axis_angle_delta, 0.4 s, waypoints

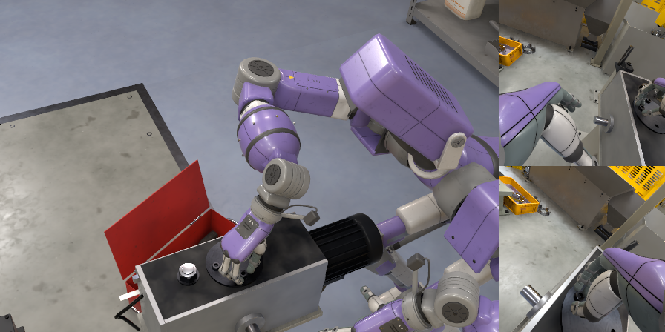R 610 -5 640, -1 0 -100, 98 22 -1, 16, tips 16 31 124, 24 63 125, 6 62 124, -10 43 56. L 489 177 676, 7 -74 -67, -91 -33 27, 96, tips 15 12 123, 21 -106 124, 4 -106 125, -13 -107 122. Camera 959 648 1690, -33 -62 -71, -90 43 4

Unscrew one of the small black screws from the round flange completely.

right position: 0.1 0.2 -0.1; rotation: -0.01 0.00 -1.00 48.6; gripper: 1.8; thumb: 0.0 -0.1 0.0; index: 0.0 0.2 0.0; middle: 0.0 0.1 0.0; ring: 0.0 -0.2 0.5
left position: 0.0 0.0 0.0; rotation: 0.04 -0.99 0.10 0.1
